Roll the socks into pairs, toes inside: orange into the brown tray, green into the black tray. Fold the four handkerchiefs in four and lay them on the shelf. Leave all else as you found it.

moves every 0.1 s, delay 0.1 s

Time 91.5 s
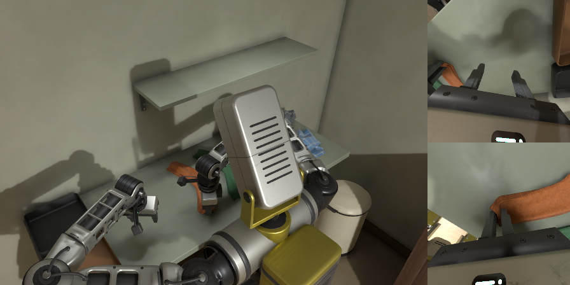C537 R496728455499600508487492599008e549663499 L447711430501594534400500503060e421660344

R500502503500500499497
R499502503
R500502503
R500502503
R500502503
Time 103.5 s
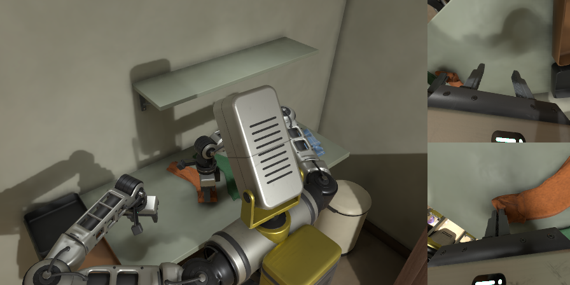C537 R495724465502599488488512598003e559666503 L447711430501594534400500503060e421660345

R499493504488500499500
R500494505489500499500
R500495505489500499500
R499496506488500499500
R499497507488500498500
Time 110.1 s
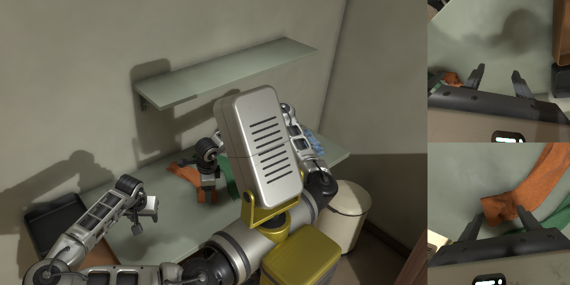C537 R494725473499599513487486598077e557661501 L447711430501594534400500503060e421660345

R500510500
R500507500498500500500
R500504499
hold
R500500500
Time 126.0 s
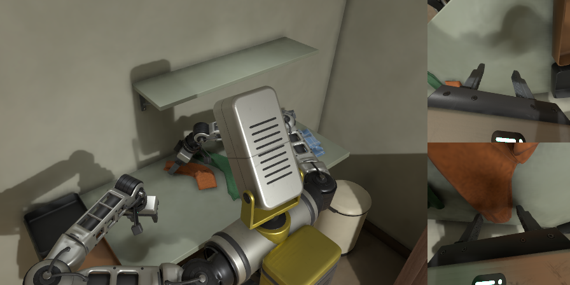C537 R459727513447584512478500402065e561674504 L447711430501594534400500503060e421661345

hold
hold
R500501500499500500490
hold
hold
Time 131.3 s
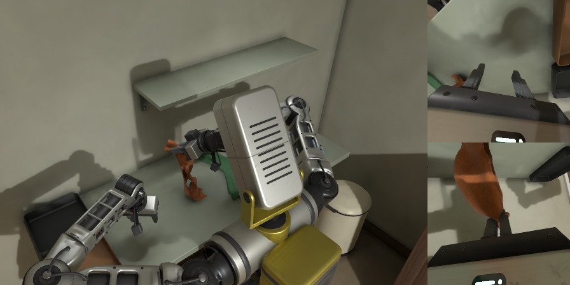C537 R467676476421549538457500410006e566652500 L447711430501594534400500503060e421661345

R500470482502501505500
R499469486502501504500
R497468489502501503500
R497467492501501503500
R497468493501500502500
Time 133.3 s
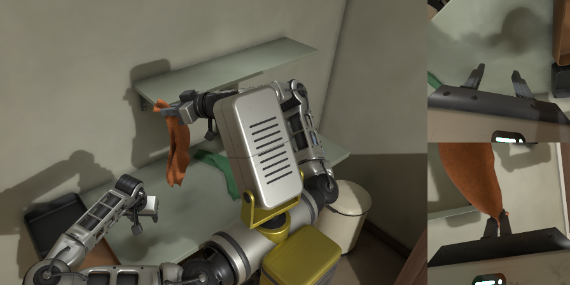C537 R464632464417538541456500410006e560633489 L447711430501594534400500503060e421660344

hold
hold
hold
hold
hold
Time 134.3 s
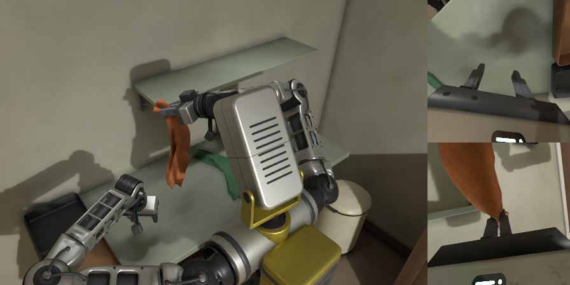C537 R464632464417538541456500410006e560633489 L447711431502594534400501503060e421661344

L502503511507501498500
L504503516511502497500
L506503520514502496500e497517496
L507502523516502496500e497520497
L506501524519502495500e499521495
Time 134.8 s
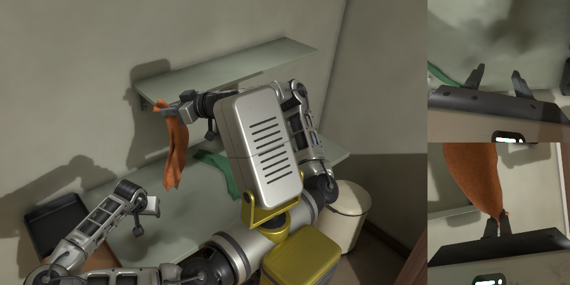C537 R464632464417538541456500410006e560633489 L449713439507586551400505506060e419667343

L507498523521503495500e500523492
L508494521522503495500e500523489
L508491518523503495500e501522488
Re499500500 L508489514524503495500e504521485
L508487509524504496500e505519484
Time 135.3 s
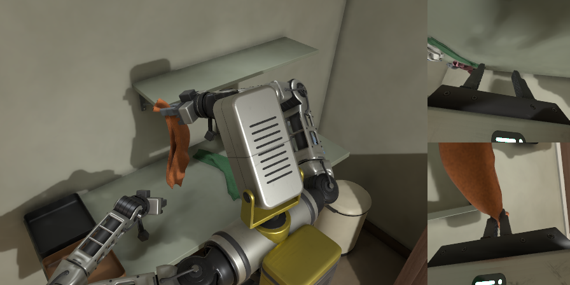C537 R464633464417538541456500410006e560633489 L453710451517558580402509515060e420680338

Re502497499 L508485504522505497500e505517485
L509486500520505498500e506515486
L510487496519505499500e506510487
L510488494516505499500e505509486
L509489493513504499500e505508490
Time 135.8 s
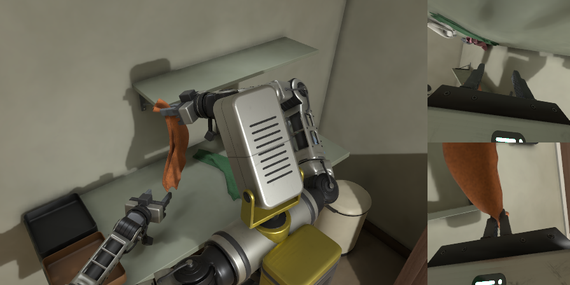C537 R464633464417538541456500410006e560633489 L458702451527522594404505527060e423687330

L508491493511504500500
L507494493508504500500
L504497495505502500500
L502498498
hold
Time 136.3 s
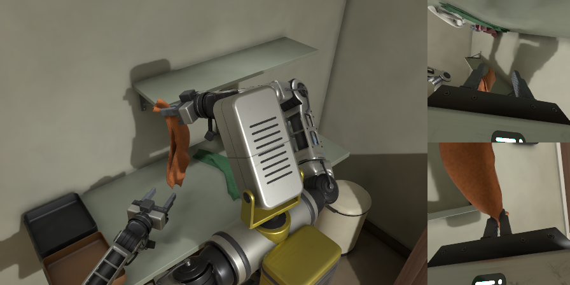C537 R464632464417538541456500410006e560633488 L462698448533507594405500533060e425688327

hold
hold
hold
hold
hold
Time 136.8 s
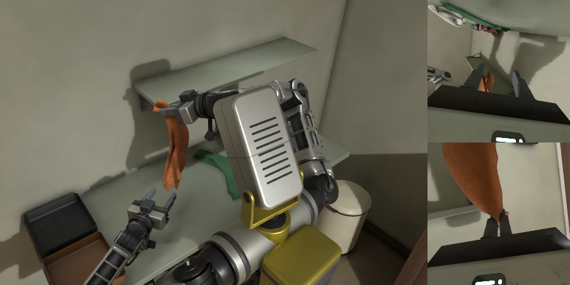C537 R464633464417538541456500410006e560633488 L462698448533507594405500533060e425688327

hold
hold
hold
hold
hold
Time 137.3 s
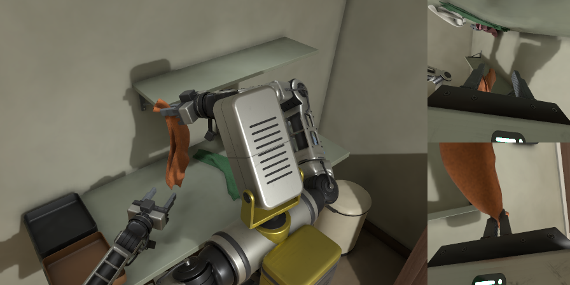C537 R464633464417538541456500410006e560633488 L462698448533507594405500533060e425688327

hold
hold
hold
L500500500500500500530
hold
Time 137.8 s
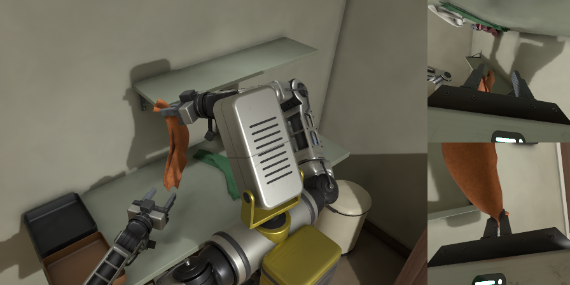C537 R464633464417538541456500410006e560633488 L462698448533507594405500533060e425688327

hold
hold
hold
hold
hold
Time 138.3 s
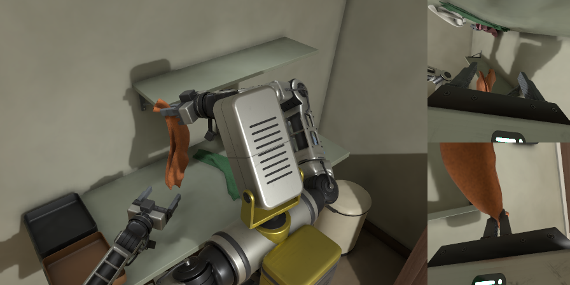C537 R464633464417538541456500410006e560633488 L462698448533507594405500533090e425688327

hold
L501500501
L503498502501501500500
L506493504501503499500
L508490507501504499500
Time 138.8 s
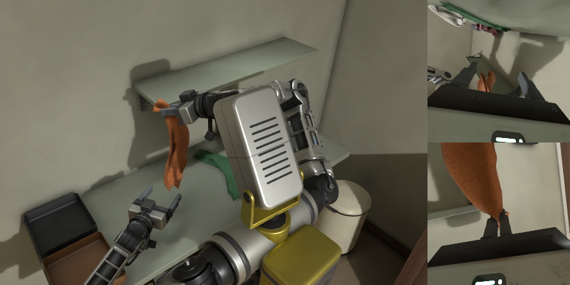C537 R464633464417538541456500410006e560633488 L463698449534506594406500534090e424688328

L511488509501504499500
L514487509500505499500
L515488509500505500500
L514489508500505501500
L511491506499504501500
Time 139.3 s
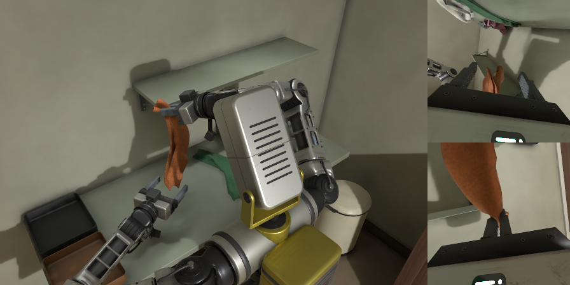C537 R464633464417538541455500410006e560633488 L470691454542505590409501542090e420683337

L509492505499503501500
L506495503
L503498502500501500500
hold
hold
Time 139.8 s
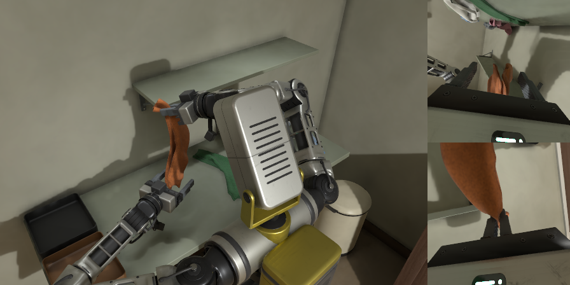C537 R464632464417538541456500410006e560633488 L473688456546507589411500546090e419680341

hold
L500500500500500501487
hold
L500500500500500500500
hold
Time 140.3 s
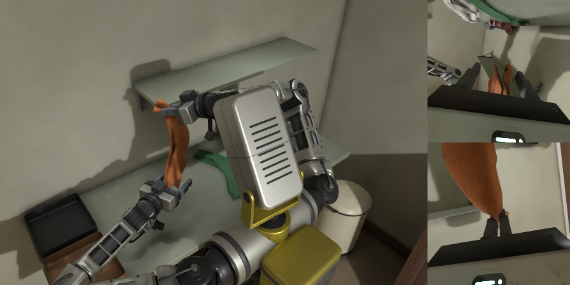C537 R464633464417538541456500410006e560633488 L473688456546507589411500546077e419679341

L500500500500500500487
hold
hold
hold
L500500500500500500488
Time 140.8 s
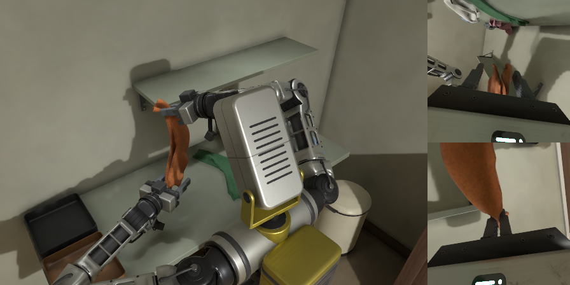C537 R464633464417538541456500410006e560633488 L473688456546507589411500546064e419679341

hold
hold
hold
L500500500500500500487
hold
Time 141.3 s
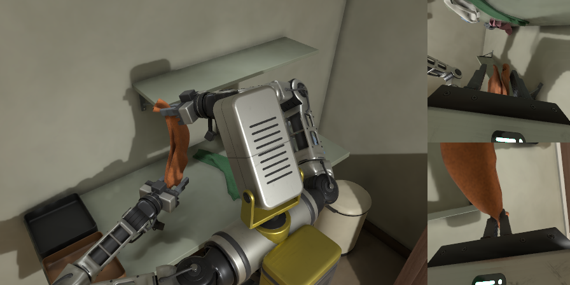C537 R464633464417538541456500410006e560633488 L473688456546507589411500546039e419679341

hold
hold
L500500500500500500487
hold
hold
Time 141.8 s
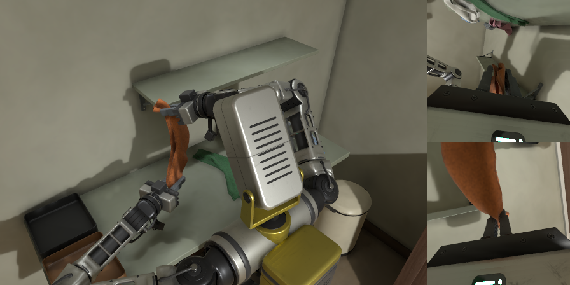C537 R464633464417538541456500410006e560633488 L473688456546507589411500546026e419679341

hold
L500500500500500500487
hold
hold
hold
L500500500500500500487
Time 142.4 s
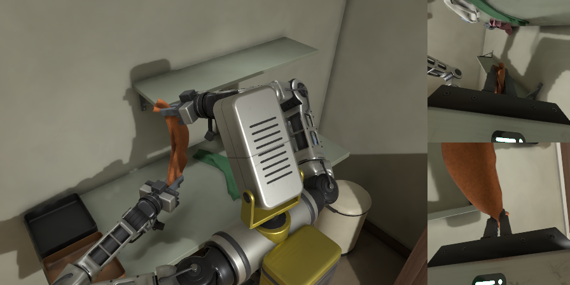C537 R464633464417538541456500410006e560633488 L473688456546507589411500546013e419679341

hold
hold
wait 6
L500500501499500499500
L500500501498499498500
L500500502497499497500
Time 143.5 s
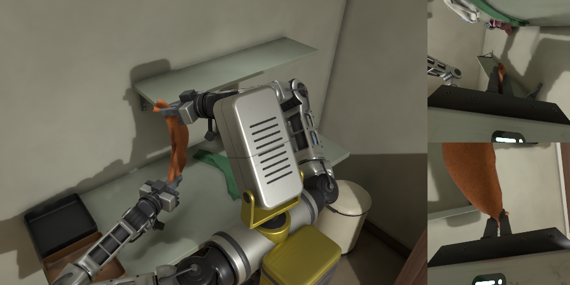C537 R464633464417538541456500410006e560633488 L473688456545508589411503545004e419679341

L500500503497499496500
L499500504496498495500e499500504
L499501504494497493500e499497505
L500501504492497491500e499496505
L500500504490497489500e499494506
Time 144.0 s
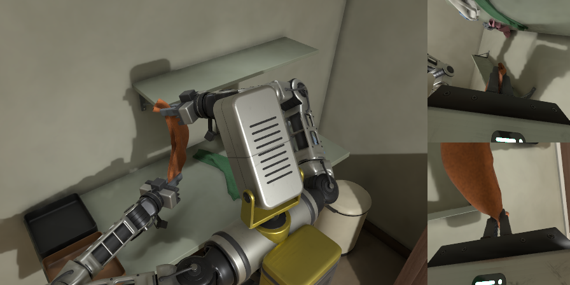C537 R464632464417538541456500410006e560633489 L473689458543512590411519540004e419679343

Re500498499 L499500504489496486500e499490506
L499502504486495482500e500486507
L500502504483495478500e500481507
L501501503481495474500e501478507
L501501503480494471500e501476505
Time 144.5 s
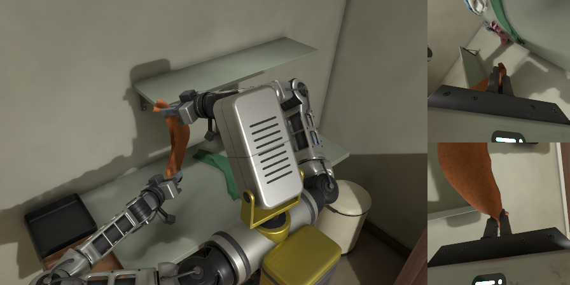C537 R464633464417538541455500410006e560633488 L473689460542522588425564520004e419670347

L500501502480494469500
L501501502480494467500
L502501502479494466500e507466508
L502500502479494464500
L501499502480494462500
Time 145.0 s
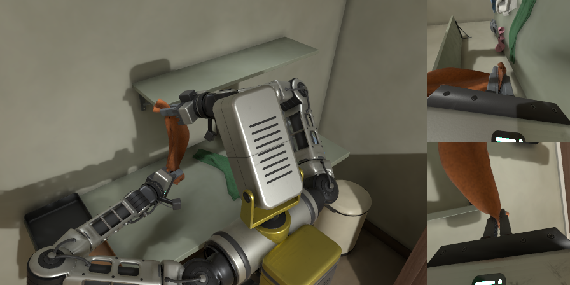C537 R464633464417538541455500410006e560632488 L474689461547526585474595486004e422653351

L500500503480493460500e511472512
L500499503481492459500
L500498504483492462500e498504505
L500499504487494469500e490522500
L501500503491496477500e487534495
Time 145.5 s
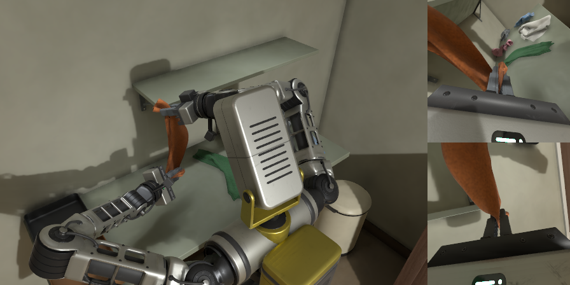C537 R464633464417538541456500410006e560632488 L474688463551515584548577457004e423650355

L500501502494497484500e489535494
L499500503496497488500e492530496
L499500503496497489500e494529498
L499500503497497491500
L499501503497498492500e496523497
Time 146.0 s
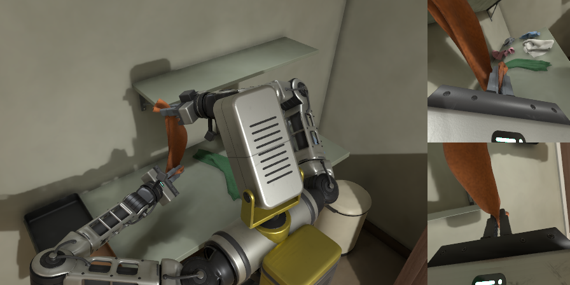C537 R464633464417538541456500410006e560632488 L474688465550510586565561455004e418666353

L500501502498498493500
L499501503498498494500
L499501503498498495500
L500501503499499496500
L499501502499499497500
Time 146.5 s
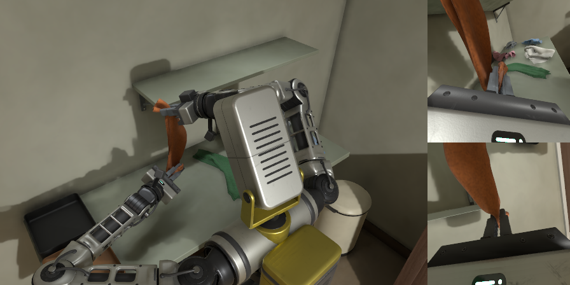C537 R464633464417538541456500410006e560633488 L474688466549507587572553455004e418675353

L500501502499499498500
L500501501499499498500
L499501501
hold
hold
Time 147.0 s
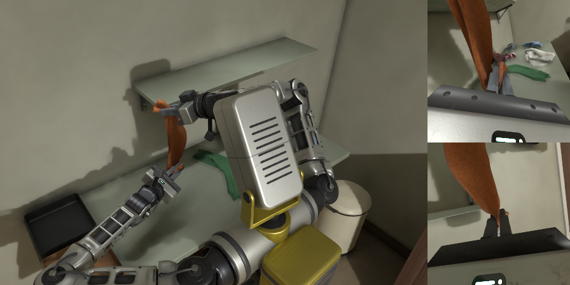C537 R464633464417538541456500410006e560633488 L474687467548507587574550455004e417678354

L500502500499499499500
R500501500 L500502500494499490500
R500503500 L499502500489499481500
R500504500 L499501500486498478500
R500504500e500500500 L499502500486498477500e500495500
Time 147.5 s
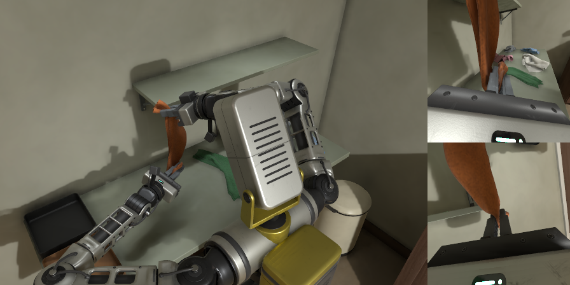C537 R464634464417538541456500410006e560633489 L474687467548507587584524452004e417677354

R500504500e500501501 L500502500486498476500
R500504500e500501501 L500502500486498477500e500517499
R500504499e499502501 L500502500486498477500
R500504499e499501500 L499502499486498476500
R500504500 L500501500486499477500
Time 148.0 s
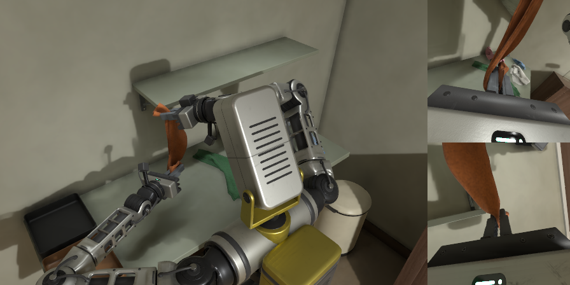C537 R464637464417538541455500410006e560634489 L474687467548507588585472455004e418681353

R500504500 L500502500486499477500e500501500
R500504500 L499502500486498476500
R500504500 L499501500486498476500
R500504499 L500502499486498477500
R500504499 L500502499486498477500
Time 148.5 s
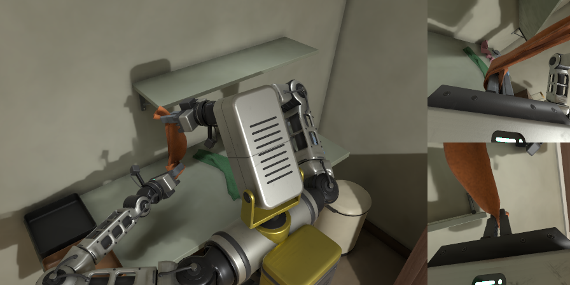C537 R464639464417538541455500410006e560635490 L474688467548507587563428471004e417680353

R500504500 L501501500487499476500
R500504500 L500502500487499476500
R500504500 L500502500486498477500
R500503500 L500501499486498477500
R500504500 L500501499486499476500
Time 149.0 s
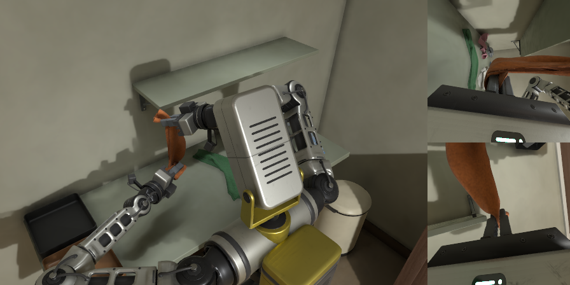C537 R464642464417538541455500410006e560635490 L474687467548506587520402496004e417679353

R500504499 L500502500486499476500
R500504499 L500501500486498476500
R500504500 L501501499486498476500
R500504500 L501501499487499477500
R500504499 L500501500487499477500
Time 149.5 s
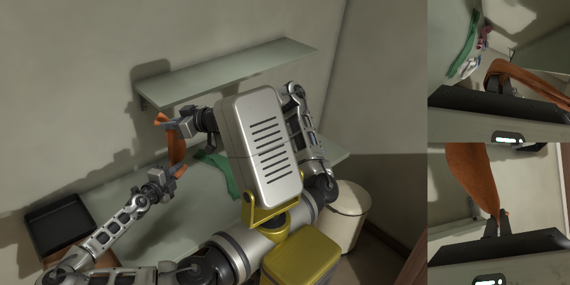C537 R463644464417538541456500410006e560636491 L474687467548506587479404518004e417680353

R500504499 L500501500486499476500
R500504500 L500501500486499476500
R500504500 L500501500486498476500
R500504500 L501501499487498476500
R500504500 L501501499487499477500
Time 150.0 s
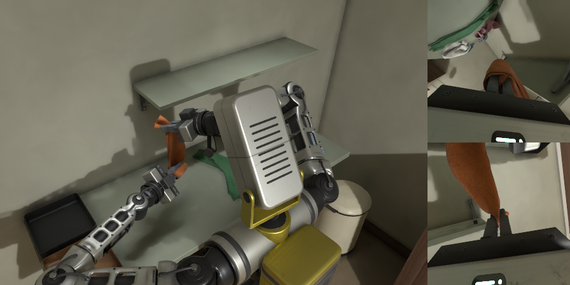C537 R463647463417538541455500410006e559637492 L474688467548506588439431538004e417680353

R500503500 L500501500487499478500
R500501500 L500501500492499486500
R500500499
hold
R500499500
